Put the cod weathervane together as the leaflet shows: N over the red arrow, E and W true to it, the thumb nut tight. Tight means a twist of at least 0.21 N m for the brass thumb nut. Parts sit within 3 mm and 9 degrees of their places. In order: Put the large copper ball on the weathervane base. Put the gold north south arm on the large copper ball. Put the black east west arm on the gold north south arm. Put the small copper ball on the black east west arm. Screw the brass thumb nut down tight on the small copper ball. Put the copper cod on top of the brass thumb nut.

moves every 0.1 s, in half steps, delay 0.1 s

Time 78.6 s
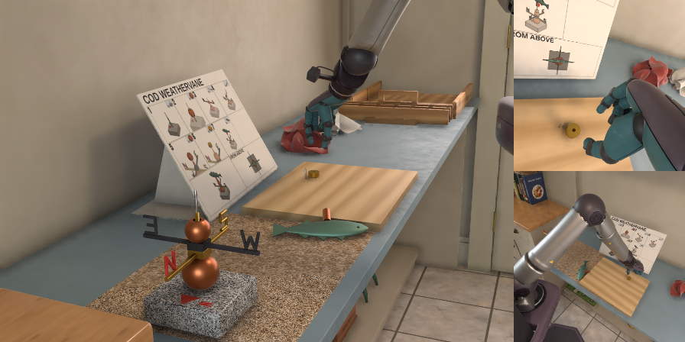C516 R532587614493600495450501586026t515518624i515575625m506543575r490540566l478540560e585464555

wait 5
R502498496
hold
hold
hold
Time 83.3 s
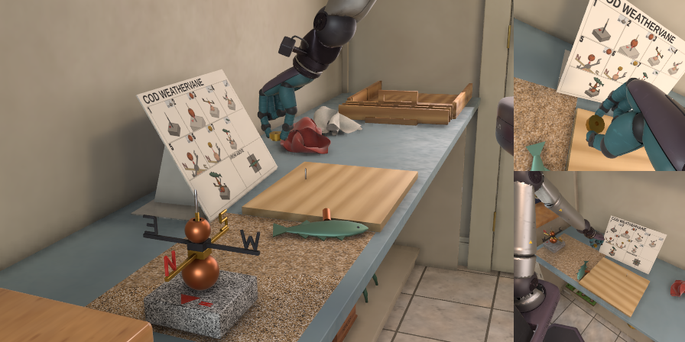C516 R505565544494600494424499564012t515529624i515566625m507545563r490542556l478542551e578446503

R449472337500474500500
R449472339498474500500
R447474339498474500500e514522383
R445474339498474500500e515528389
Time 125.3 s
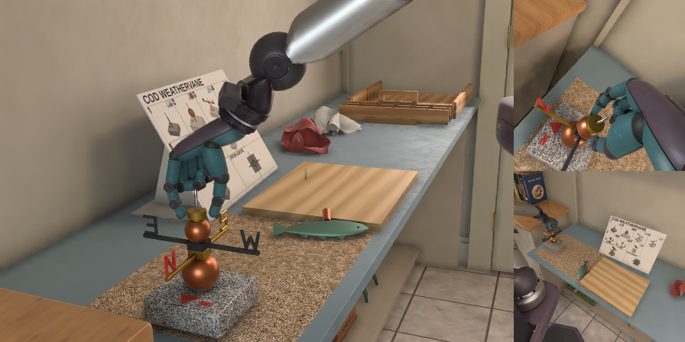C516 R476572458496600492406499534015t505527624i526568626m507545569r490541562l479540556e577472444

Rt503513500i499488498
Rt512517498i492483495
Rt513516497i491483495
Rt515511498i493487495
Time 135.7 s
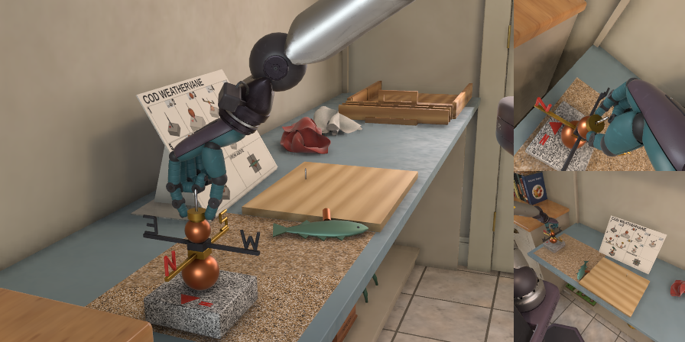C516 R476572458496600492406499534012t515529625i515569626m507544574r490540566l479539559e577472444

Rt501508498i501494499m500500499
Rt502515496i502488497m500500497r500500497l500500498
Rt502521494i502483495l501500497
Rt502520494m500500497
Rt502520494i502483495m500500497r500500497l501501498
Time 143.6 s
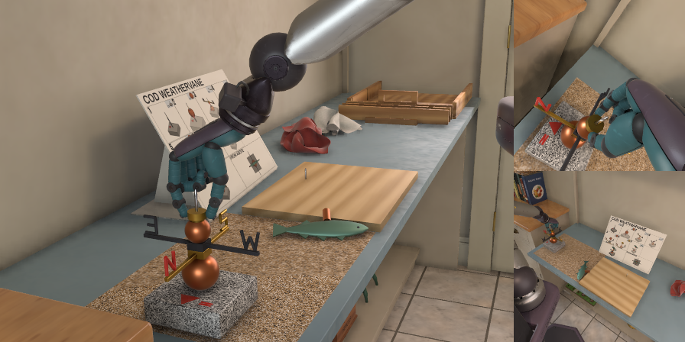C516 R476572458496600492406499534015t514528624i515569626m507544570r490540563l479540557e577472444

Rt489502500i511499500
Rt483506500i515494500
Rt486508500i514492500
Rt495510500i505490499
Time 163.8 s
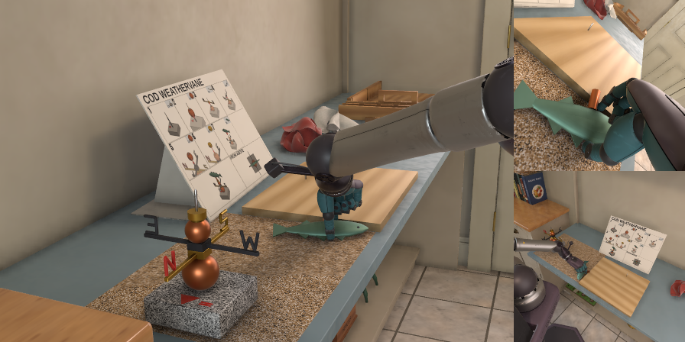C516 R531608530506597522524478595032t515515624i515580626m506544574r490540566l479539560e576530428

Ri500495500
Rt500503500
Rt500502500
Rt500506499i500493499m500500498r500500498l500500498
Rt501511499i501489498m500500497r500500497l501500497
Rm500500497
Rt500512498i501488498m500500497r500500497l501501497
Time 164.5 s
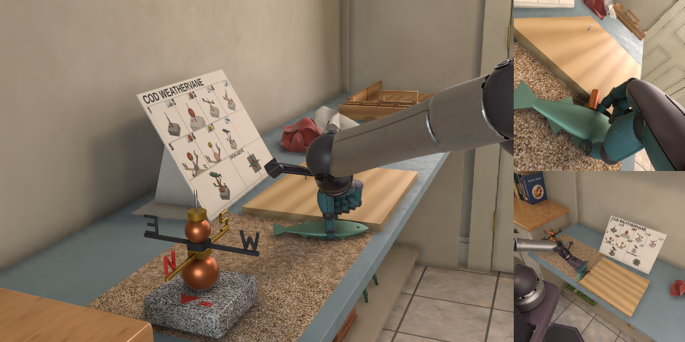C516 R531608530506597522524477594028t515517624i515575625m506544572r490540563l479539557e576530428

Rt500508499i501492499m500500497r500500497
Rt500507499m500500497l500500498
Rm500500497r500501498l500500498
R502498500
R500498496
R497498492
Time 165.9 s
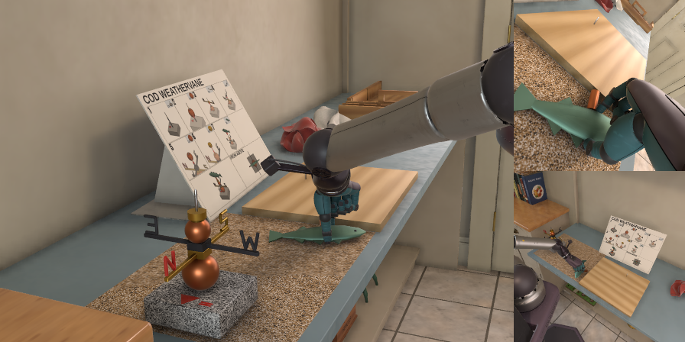C516 R529608525504599513524486596027t515518624i515575625m506544566r490541560l479540554e574524428

Rt500499500i500499500
R500506498492500503500t500497500i500501500
Rt500495500i500502500
Rt500493500i500505500m500500502r500500502l500500502
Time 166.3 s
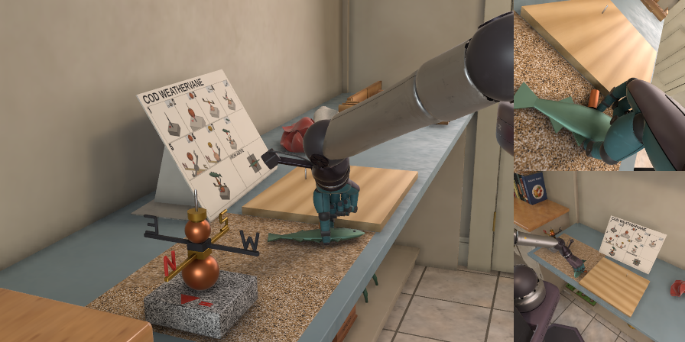C516 R528609524501600504524496597030t515517624i515579626m506544566r490541560l479540554e571519431

Ri500505500m500500505r500499503l500499503
Rm500500506r500498503l500499504
Ri500501500m500500505r500499503l500499504
Rl500500502
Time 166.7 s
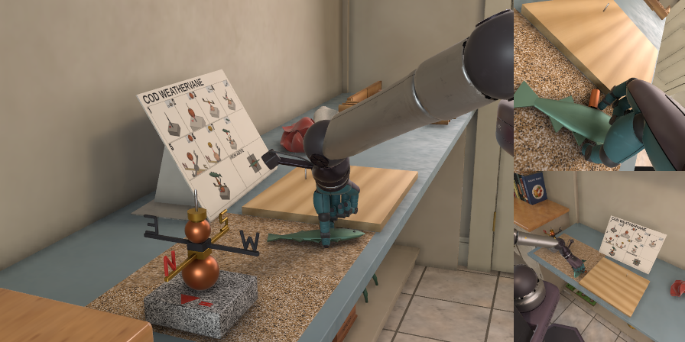C516 R528610524501600503524497597038t514511624i515584626m506544571r490540562l478539556e571519431

Rm500500502r500500502l501500502
Rr500500502
hold
Rr500501501
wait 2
R502500504t500505501i500495500
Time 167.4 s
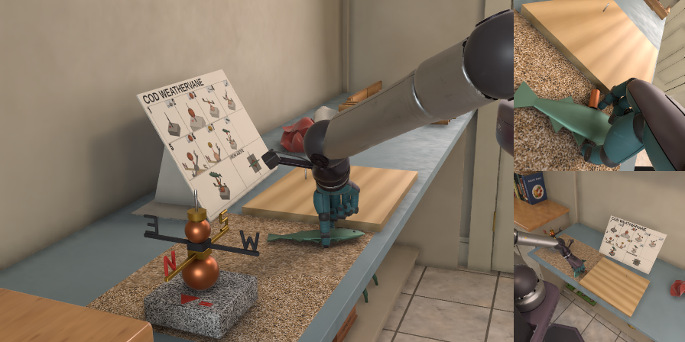C516 R528610524501600503524497597039t515510624i515583626m506544574r490540566l479539560e571518431

R502502506
Rt500505500
Rt500503500i500495500
R502500504i500495500
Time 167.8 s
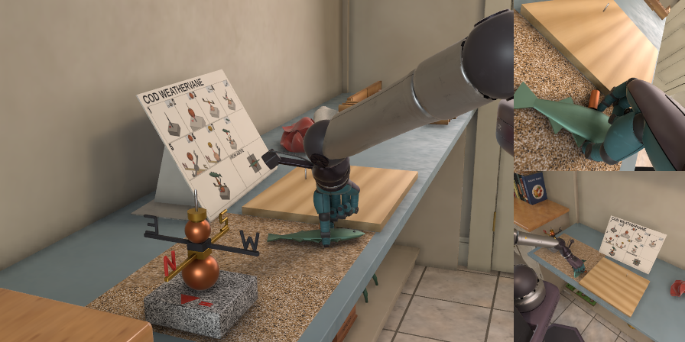C516 R528610524501600503524497597033t515514625i515579626m506544574r490540566l479539560e570518431

Rt500504500i500494500
Rt500501500i500498500
Rt501512498i501489498m500500499r500500499l500500499
Rt502523496i503479495m500500497r500500497l500500497
R502498502t503530493i504472492
R502486502m500500497r500500497
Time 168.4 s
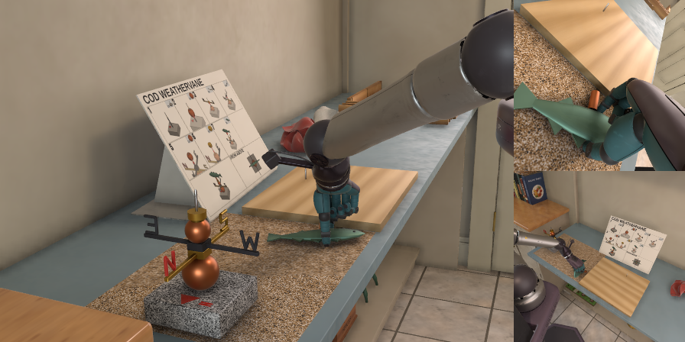C516 R528610524501600503524497597029t515515624i515575625m506544573r490540565l479539559e570518431

R502472502t502530492i503471491m500500497r500500497l501501497
R502448502t502529493m500500497
R504430502m500500497r500500497
R502416502m500500497r499500497l500500498
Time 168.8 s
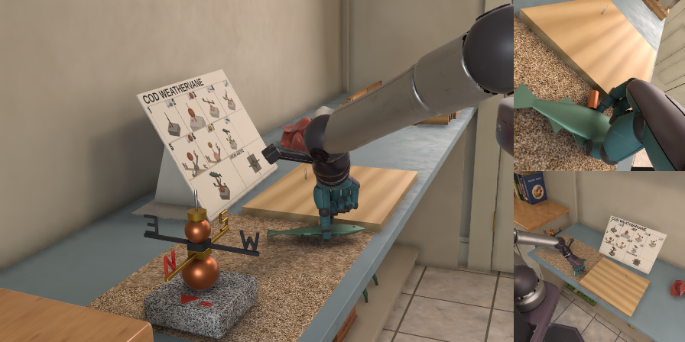C516 R528606524501600503524497597027t515517624i516575625m506544569r491540561l479540555e571516431

R502416500
R502438500m500500497r500501498l500500498e516472493
R502464500e510486495
Rm500500497r500501499l500501498
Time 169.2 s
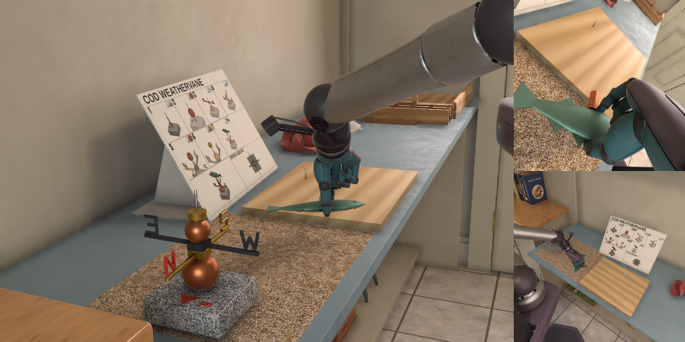C516 R529594524501600503524497597027t515517624i515574625m506544566r490540558l479540553e573508430

hold
Rm500501498r499501499
hold
R502484502500500504500
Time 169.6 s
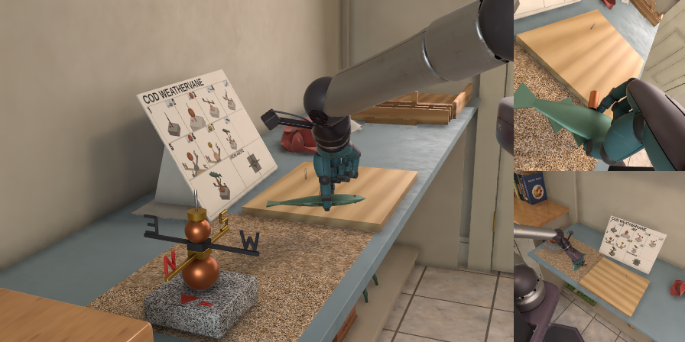C516 R529592524501600503524497597028t515517624i515574625m506544563r490541557l478541551e574508430

R500458500501502512500t503529493r500501499l500501500
R491424485496504528500
R473398460487506551500e567410484
R456390435475510572500e585386486
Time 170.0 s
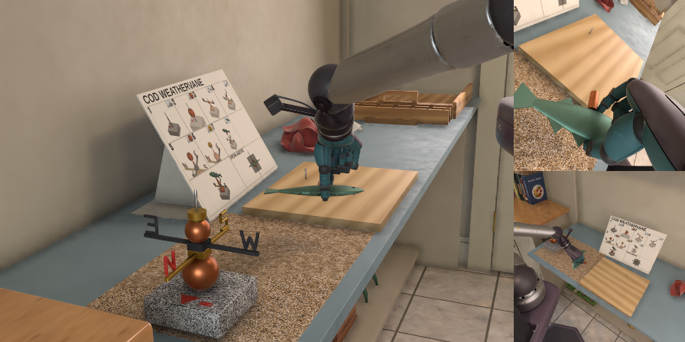C516 R527585523493600503526499597028t515517624i515574625m506545562r490542556l478542551e576504429

R444400417462514589500e594374498
R440418410454520593500e587374514
R438436410448526592500e574384527
R440448412445534584500e558398534
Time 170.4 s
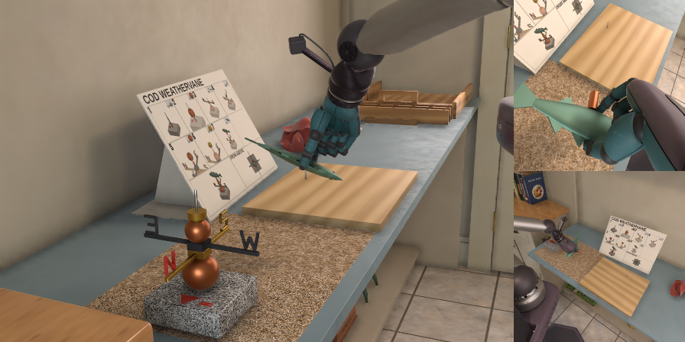C516 R516569509449585486526531592028t515517624i515574625m506545562r490542556l478542551e590486428

R442454416443538576500e548418533
R444456415440544570500
R446458415440548562500
R444458413438552556500
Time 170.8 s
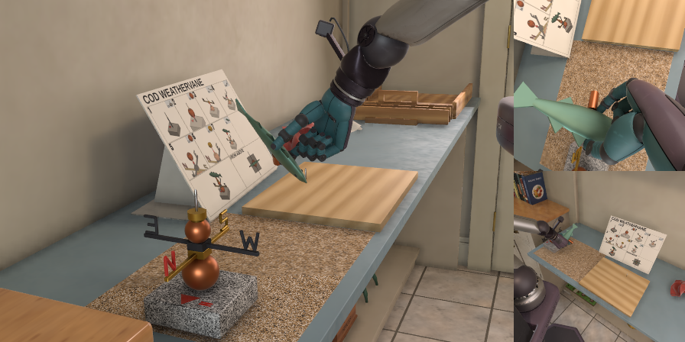C516 R505561495416550480523567571028t515517624i515574625m506545562r490542556l478542551e598472433

R440456412435554552500
R436456408433558548500
R431454402431564543500
R425454395430568539500
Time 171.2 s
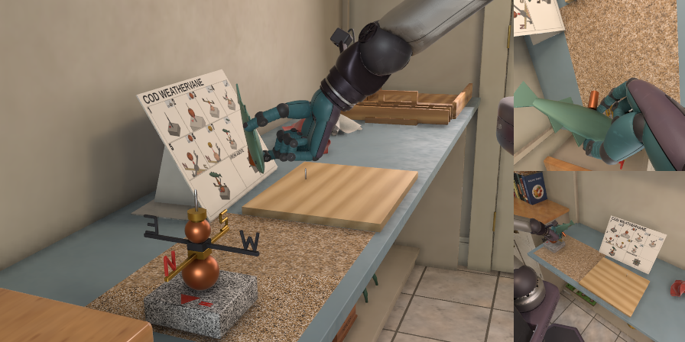C516 R495553481402519497516592536028t515517624i515574625m506545562r490542556l478542551e603467434

R419450391428572533500e441424602
R417452391436568526500e433456581
R423460397445560518500e431488553
R440480414461544511500
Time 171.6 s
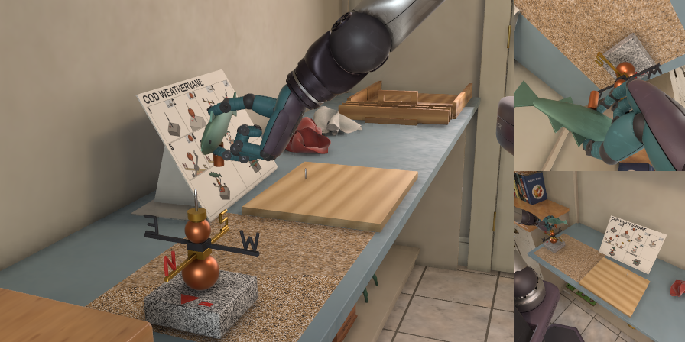C516 R482545466405506530505600495028t515517624i515574625m506545562r490542556l478542551e596456448

R460504438476526506500
R478518463
R491516483496504500500
hold
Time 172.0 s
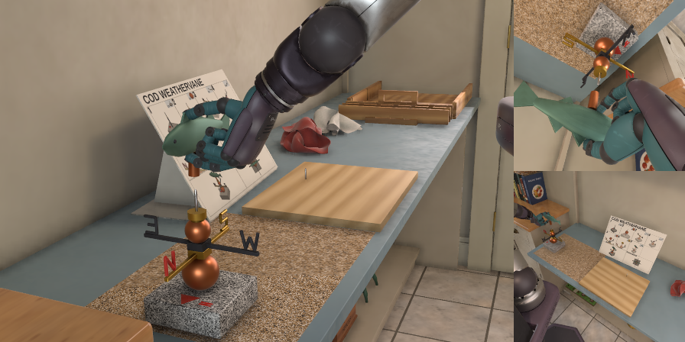C516 R475546456411508544500598481028t515517624i515574625m506545562r490542556l478542551e588459450

hold
hold
R504502504500496500500
R506506506500494500500
R508508505500494500500
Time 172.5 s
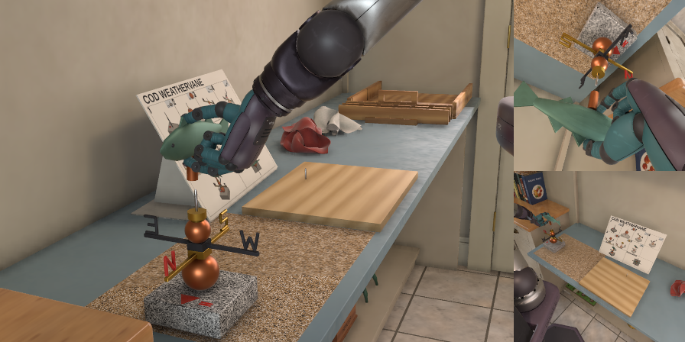C516 R475546456411508544500598481028t515517624i515574625m506545562r490542556l478542551e587460449

R508510505
R506510504500496500500
R504508502
R502508500
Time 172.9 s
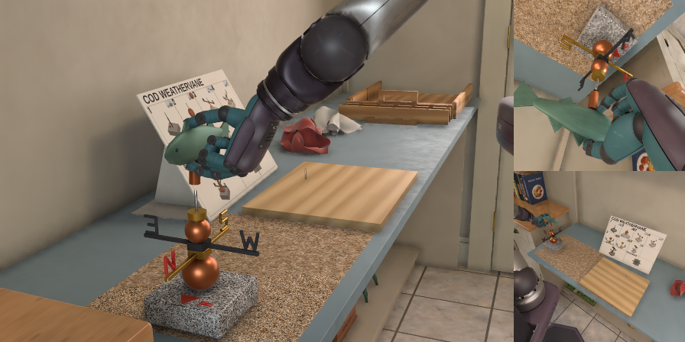C516 R476548456409508541500598481028t515517624i515574625m506545562r490542556l478542551e588460449

R502508500
R502510500
R502510502
R502508502
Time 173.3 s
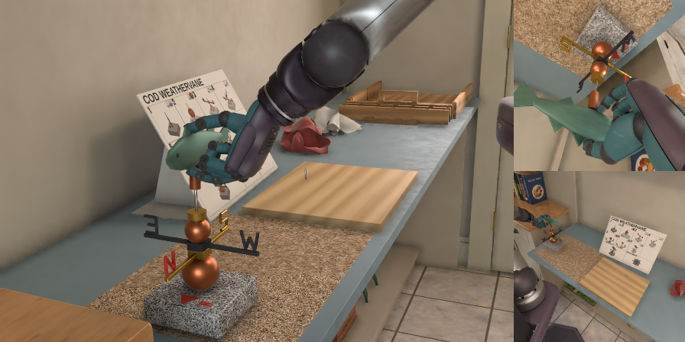C516 R476550456409508541501598481028t515517624i515574625m506545562r490542556l478542551e588461448

hold
hold
hold
hold
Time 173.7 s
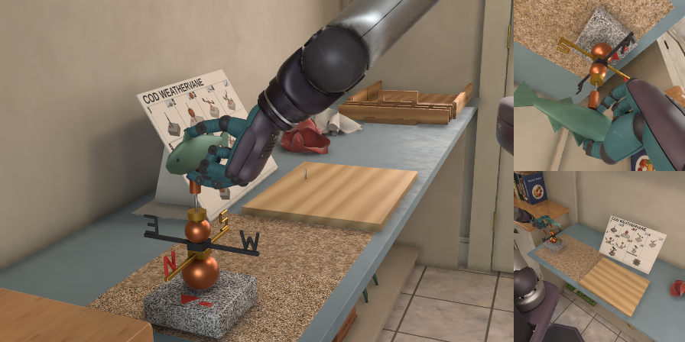C516 R476551456409508541501598481028t515517624i515574625m506545562r490542556l478542551e587462447

R502510502
R502520502
R502530502
R502530502
R502526502
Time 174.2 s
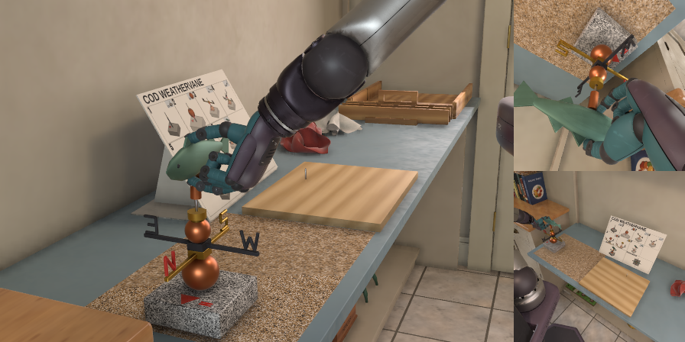C516 R476554456409508541501598481028t515517624i515574625m506545562r490542556l478542551e587464445

R502518502
R502510502
hold
hold
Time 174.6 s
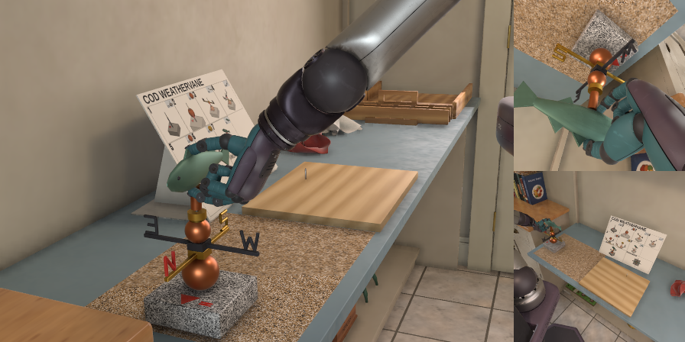C516 R475557456409508541501598481028t515517624i515574625m506545562r490542556l478542551e586466443

hold
Rt501522495i502477494r500501500
Rt500507499i500492499r500501500
Rt500499500i500501500r500499500
Rt501497500i501503500r500499500
Rt501496500i501505500
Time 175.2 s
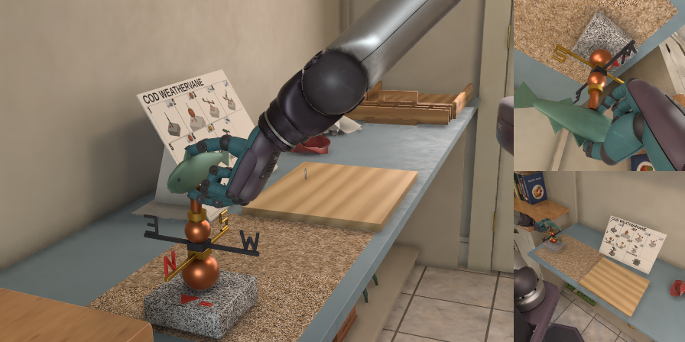C516 R476558456409508541501598481030t514515624i515576625m506545562r490542556l478542551e586467443

Rt501487500i501514500m500499505r500498503l501498502
Rt500490500i500513500m500499506r500499506l500499503
Rt500493500i500508500m500500506r500499506l501498506
Rt500499500m500500506
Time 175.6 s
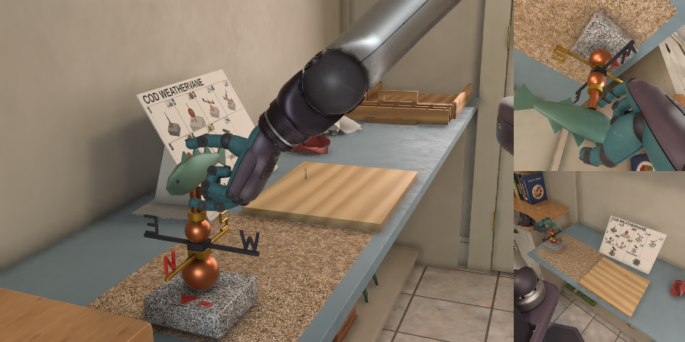C516 R476558456409508541501598481047t515505624i515589626m506544567r490540560l478540553e586467443

Ri500499500m500500506r500500502l500499502
Rr500500502l500500502
Rr500500502
Rr500500502
Rr500500502l500500502
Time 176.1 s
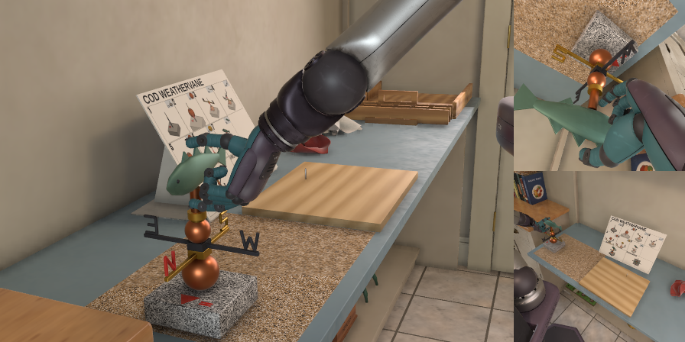C516 R476558456409508541501598481047t515505624i515589625m506544574r490540564l478539558e586467443

R506498500
R520498495
R537496488t500494500i500506500
R561494476t500485499i500514499
R576490469i500514499
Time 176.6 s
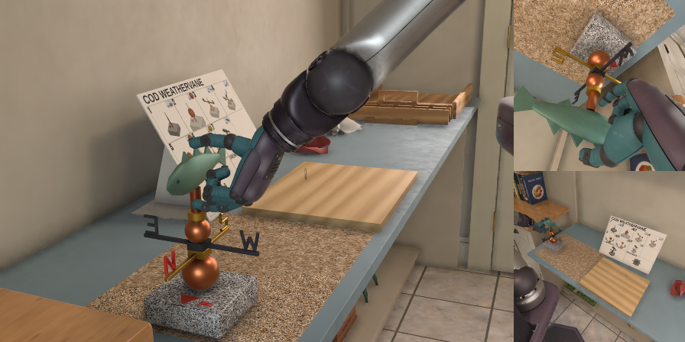C516 R478558455409508540501598481049t515504625i515590626m506544574r490540566l478539560e588466442

R582474465
R576454469
R565432476
R555418480e551440545
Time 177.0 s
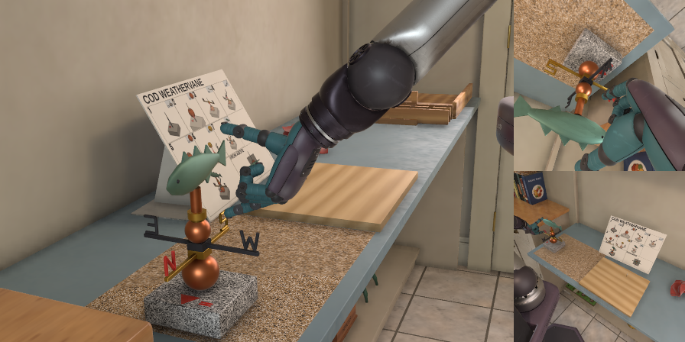C516 R489555449409508540501598481070t515490623i515604624m506544574r490540566l478539560e598462441

R547410483
R543412483
R537422486
R529436490
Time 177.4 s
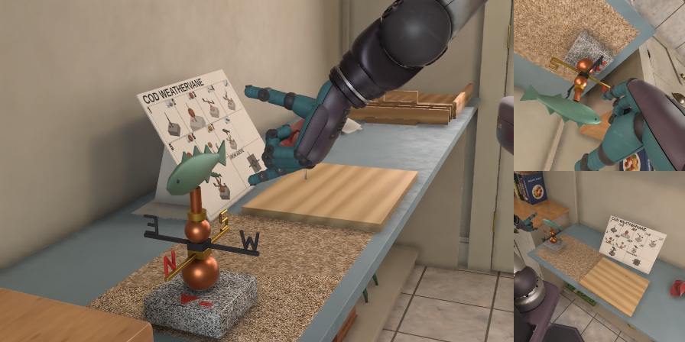C516 R497542446409508540501598481070t515490623i515604624m506544574r490540566l478539560e606452449

R520456495
hold
hold
hold
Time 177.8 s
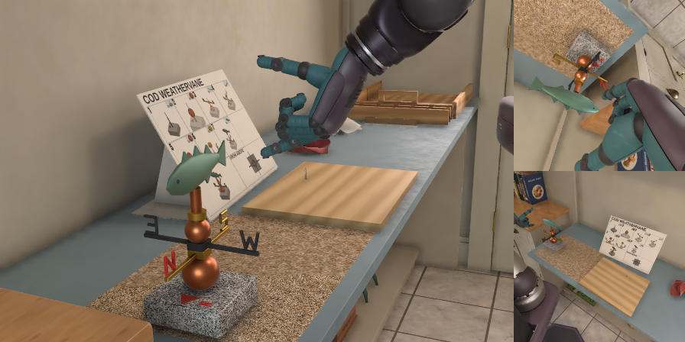C516 R501533444409509540501598481070t515490623i515604624m506544574r490540566l478539560e609447455

hold
hold
hold
hold
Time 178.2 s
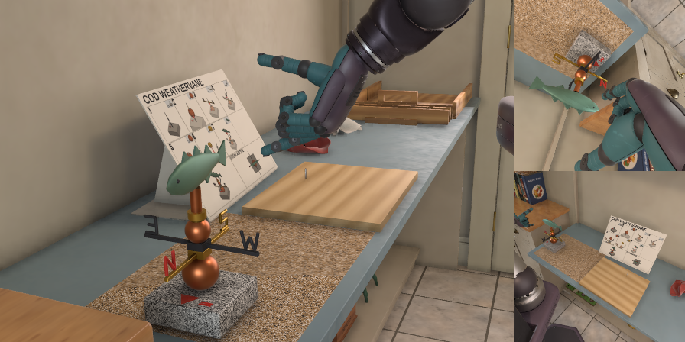C516 R501533444409508541501598481070t515490623i515604624m506544574r490540566l478539560e609447455

hold
hold
hold
hold
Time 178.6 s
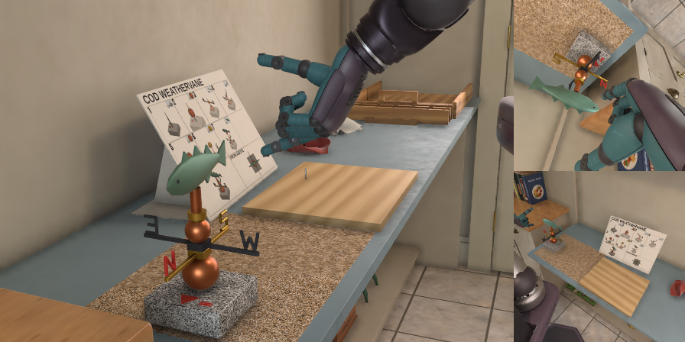C516 R501533444409508541501598481070t515490623i515604624m506544574r490540566l478539560e609447455

done
